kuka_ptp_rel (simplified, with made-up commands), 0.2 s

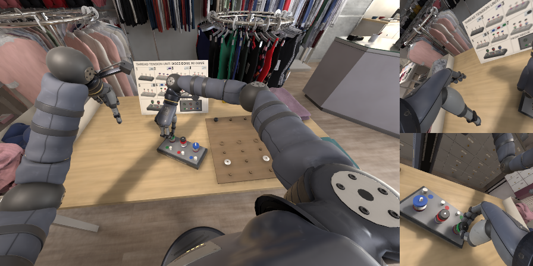R joints 84 29 -90 67 124 -85 -91, 549 -115 88, 1 1 -100, -59 81 0, 18, tips 14 31 124, 24 64 125, 6 63 124, -10 43 56, -22 41 51. L joints 66 6 -38 92 24 -111 41, 610 47 238, 0 0 -100, -100 0 0, 96, tips 15 12 123, 21 -106 124, 4 -106 125, -13 -107 122, -28 -104 102. Torso joints 657. Base. Camera 121 -37 547, 59 -32 -74, -47 -88 0

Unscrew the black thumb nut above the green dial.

R: PTP_REL {A1 0.96, A2 -6.51, A3 -2.31, A4 -8.30, A5 -0.16, A6 -10.37, A7 -16.33}
R: GRIP(2.6)
R: SET_thumb({thumb_x 1.0, thumb_y 1.7, thumb_z -0.4})
R: SET_index({index_x -0.9, index_y -0.9, index_z -0.1})
R: SET_middle({middle_x 0.0, middle_y -1.4, middle_z 0.2})
L: PTP_REL {A1 -0.34, A2 0.09, A3 -0.11, A4 0.16, A5 -0.11, A6 0.20, A7 0.07}
SET_torso({t1 2.7})
